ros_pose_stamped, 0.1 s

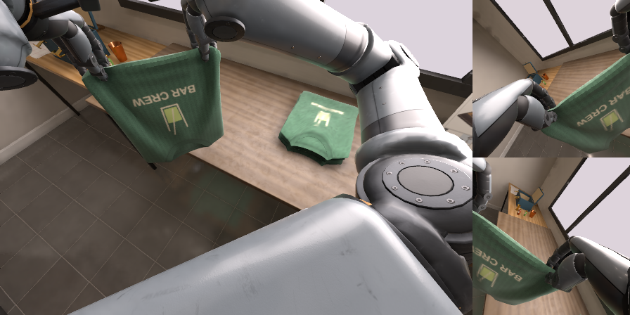R 509 -105 418, 14 0 -99, 99 0 14, 3, tips 14 38 123, 24 57 124, 6 58 124, -13 54 122. L 508 99 418, 14 0 -99, -99 0 -14, 2, tips 17 -44 122, 25 -63 124, 6 -63 125, -14 -59 121. Base. Head -22 58. Camera 114 -26 614, 49 -20 -85, -38 -93 0
right_pose: {position: {x: 0.5092, y: -0.1049, z: 0.4181}, orientation: {x: 0.705, y: 0.706, z: 0.050, w: 0.048}}
right_gripper: {position: 0.0032}
right_thumb: {thumb_x: 0.0141, thumb_y: 0.0378, thumb_z: 0.1229}
right_index: {index_x: 0.0244, index_y: 0.0571, index_z: 0.1245}
right_middle: {middle_x: 0.0056, middle_y: 0.0579, middle_z: 0.1244}
right_ring: {ring_x: -0.0132, ring_y: 0.0542, ring_z: 0.1216}
left_pose: {position: {x: 0.5081, y: 0.0995, z: 0.4177}, orientation: {x: -0.707, y: 0.704, z: -0.050, w: 0.051}}
left_gripper: {position: 0.0017}
left_thumb: {thumb_x: 0.0169, thumb_y: -0.0445, thumb_z: 0.1222}
left_index: {index_x: 0.0250, index_y: -0.0627, index_z: 0.1238}
left_middle: {middle_x: 0.0056, middle_y: -0.0627, middle_z: 0.1248}
left_ring: {ring_x: -0.0136, ring_y: -0.0587, ring_z: 0.1208}
base: {forward: 0.0000, left: 0.0000, turn_left: 0.000}
head: {pan: -0.385, tilt: 1.011}

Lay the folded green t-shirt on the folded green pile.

right_pose: {position: {x: 0.5089, y: -0.1051, z: 0.4181}, orientation: {x: 0.705, y: 0.706, z: 0.050, w: 0.048}}
right_gripper: {position: 0.0000}
right_thumb: {thumb_x: 0.0203, thumb_y: 0.0648, thumb_z: 0.1107}
right_index: {index_x: 0.0235, index_y: 0.0414, index_z: 0.1179}
right_middle: {middle_x: 0.0056, middle_y: 0.0501, middle_z: 0.1208}
right_ring: {ring_x: -0.0131, ring_y: 0.0521, ring_z: 0.1208}
left_pose: {position: {x: 0.5077, y: 0.0992, z: 0.4177}, orientation: {x: -0.706, y: 0.704, z: -0.049, w: 0.051}}
left_gripper: {position: 0.0000}
left_thumb: {thumb_x: 0.0206, thumb_y: -0.0678, thumb_z: 0.1104}
left_index: {index_x: 0.0242, index_y: -0.0499, index_z: 0.1194}
left_middle: {middle_x: 0.0056, middle_y: -0.0541, middle_z: 0.1215}
left_ring: {ring_x: -0.0139, ring_y: -0.0587, ring_z: 0.1208}
base: {forward: 0.0001, left: 0.0000, turn_left: -0.099}
